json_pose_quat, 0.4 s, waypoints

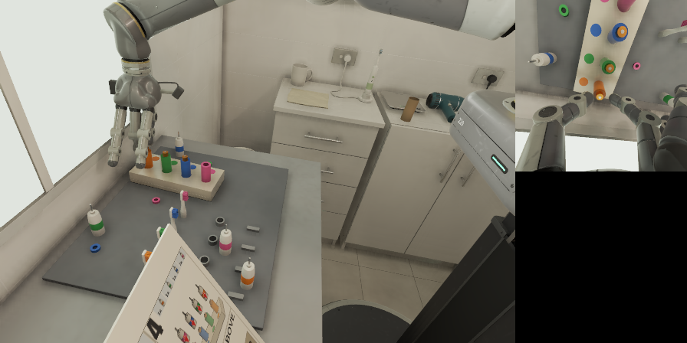R 797 -148 120, -1 7 -100, -18 98 7, 26, tips 0 -25 176, 30 122 159, 0 24 178, -30 120 161. Base. Camera 429 451 523, 9 -81 -58, -98 -18 10
{"arm": {"position": [0.797, -0.148, 0.120], "rotation": [0.001, 0.089, -0.995, -0.034], "gripper": 0.026, "thumb": [0.000, -0.025, 0.176], "index": [0.030, 0.122, 0.159], "middle": [0.000, 0.024, 0.178], "ring": [-0.030, 0.120, 0.161]}, "base": [0.000, 0.000, 0.000]}

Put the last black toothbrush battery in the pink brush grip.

{"arm": {"position": [0.765, -0.108, 0.151], "rotation": [0.003, 0.170, -0.985, -0.034], "index": [0.030, 0.125, 0.157], "ring": [-0.030, 0.125, 0.157]}}
